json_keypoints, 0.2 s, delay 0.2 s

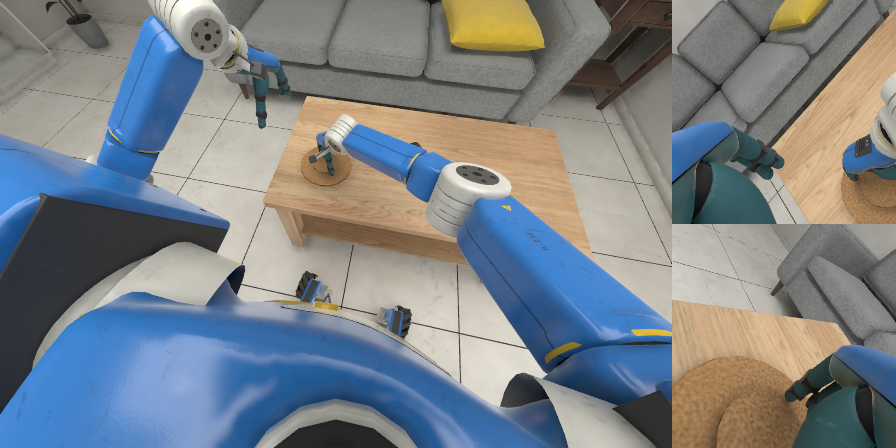R 601 240 30, 1 2 -100, 75 66 2, 65, tips 15 -8 124, 15 99 126, 6 44 69. L 502 316 281, 0 0 -100, -100 0 0, 96, tips 15 12 123, 21 -106 124, 4 -106 125. Camera 111 24 619, 42 15 -90, 34 -94 0
{"right": {"points": [599.3, 238.2, 150.3, 569.2, 212.2, 29.4, 633.1, 267.7, 31.2], "thumb": [14.8, -8.3, 124.1], "index": [15.1, 98.8, 125.9], "middle": [6.1, 44.0, 68.5]}, "left": {"points": [502.0, 316.6, 400.8, 443.7, 316.3, 280.9, 559.7, 316.3, 280.7], "thumb": [15.1, 12.0, 123.1], "index": [21.2, -105.7, 124.2], "middle": [4.1, -106.2, 125.3]}}

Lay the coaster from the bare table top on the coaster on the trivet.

{"right": {"points": [594.2, 233.4, 190.3, 561.3, 205.2, 69.4, 630.4, 265.2, 71.3], "thumb": [14.9, -12.3, 123.3], "index": [15.1, 105.0, 124.3], "middle": [6.1, 43.9, 74.0]}, "left": {"points": [501.9, 316.4, 400.8, 443.7, 316.3, 280.9, 559.7, 316.3, 280.7]}}
